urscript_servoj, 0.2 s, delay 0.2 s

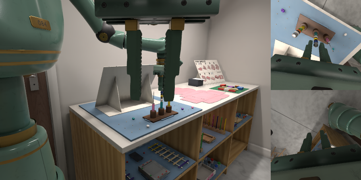R joints 23 6 -19 99 119 164 33, 417 -168 1102, 0 0 -100, -100 -8 0, 26. L joints 21 31 -4 59 61 -99 -9, 419 475 966, 0 0 -100, -46 -89 0, 21. Torso joints 596. Base. Camera 430 -345 1142, -18 96 -23, 98 18 0
servoj([0.3987, 0.1026, -0.3345, 1.7289, 2.0821, 2.8695, 0.5839]) # right
rq_move(196) # right
servoj([0.3731, 0.5404, -0.0709, 1.0329, 1.0646, -1.7243, -0.1615]) # left
rq_move(206) # left
set_torso([0.596])
set_base([0.000, 0.000, 0.0000])

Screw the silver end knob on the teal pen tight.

servoj([0.3733, 0.4992, 0.0057, 1.0312, 1.0070, -1.7517, 0.2878]) # left
set_base([0.000, 0.000, -0.0004])
